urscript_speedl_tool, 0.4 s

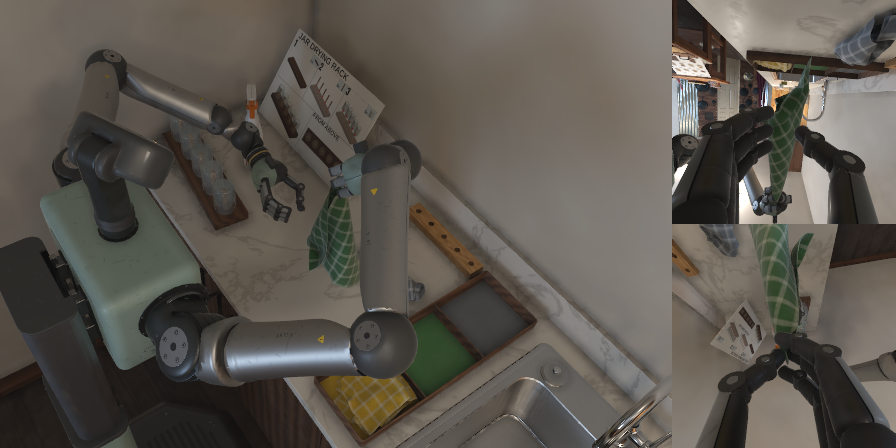R 89 954 922, -33 77 54, -86 -1 -51, 0, tips 0 -7 145, 23 -1 145, 0 10 149, -23 -1 145. L -17 1211 1061, 56 26 -79, 82 1 58, 24, tips 0 21 145, 23 -20 147, 0 -20 146, -23 -20 147. Base. Camera 2320, 6 76 64, 100 -8 0

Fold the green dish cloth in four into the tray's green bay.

speedl(in_tool([0.000, 0.000, 0.000, 0.00, 0.00, 0.00]), a=5) # right
rq_move(255) # right
set_thumb([0.000, 0.000, 0.000]) # right
set_index([0.000, 0.000, 0.000]) # right
set_middle([0.000, 0.000, 0.000]) # right
set_ring([0.000, 0.000, 0.000]) # right
speedl(in_tool([0.000, 0.000, 0.000, 0.00, 0.00, 0.00]), a=5) # left
rq_move(206) # left
set_thumb([0.000, 0.000, 0.000]) # left
set_index([0.000, 0.000, 0.000]) # left
set_middle([0.000, 0.000, 0.000]) # left
set_ring([0.000, 0.000, 0.000]) # left
set_base([0.000, 0.000, 0.000])
